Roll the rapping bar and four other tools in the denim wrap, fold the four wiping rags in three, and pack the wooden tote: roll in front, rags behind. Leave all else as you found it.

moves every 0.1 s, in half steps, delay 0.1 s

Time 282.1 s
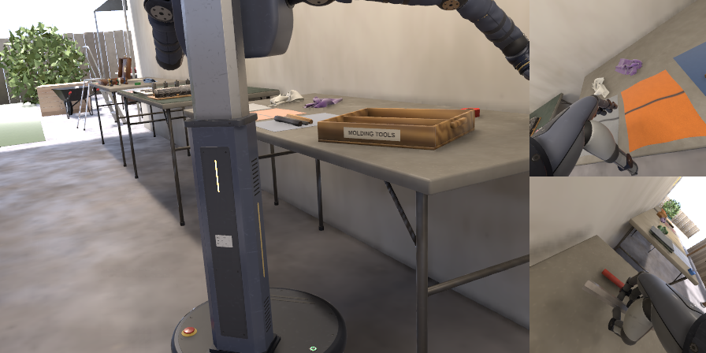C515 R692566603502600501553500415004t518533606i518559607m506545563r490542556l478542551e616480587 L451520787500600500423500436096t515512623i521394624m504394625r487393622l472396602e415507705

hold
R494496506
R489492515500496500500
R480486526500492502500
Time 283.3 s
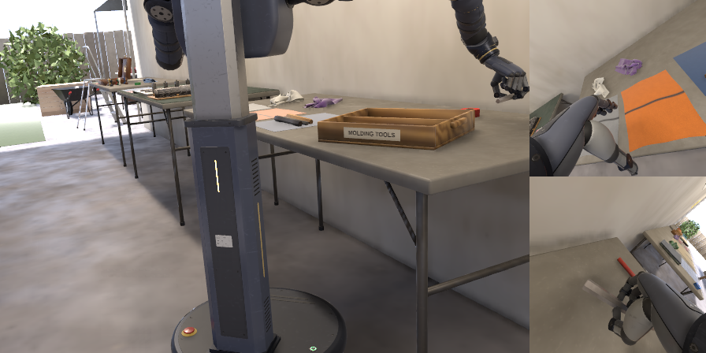C515 R672557628500600500572500431004t518533606i518559607m506545563r490542556l478542551e616474582 L451520787500600500423500436096t515512623i521394624m504394625r487393622l472396602e415507705

R443492574500478500500
R443492572500478502500
R441492570500480502500e502504526
R439492573500480500500e502504530
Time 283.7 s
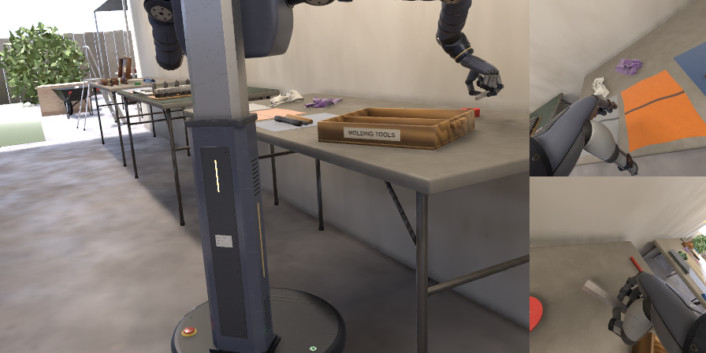C515 R660556644500600500582500443004t518533606i518559607m506545563r490542556l478542551e617476586 L451520787500600500423500436096t515512623i521394624m504394625r487393622l472396602e415507705

R439492571500480500500e503504536
R437494569500480500500
R437496567502478500500
R437498565500478500500
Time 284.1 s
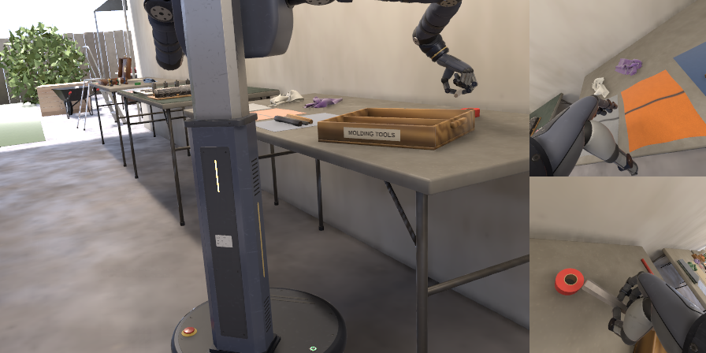C515 R646555659500600500590500456004t518533606i518559607m506545563r490542556l478542551e617477594 L451520787500600500423500436096t515512623i521394624m504394625r487393622l472396602e415507705

R434498563500480502500
R430498563500480502500
R430500563500480500500
R430500563500480500500
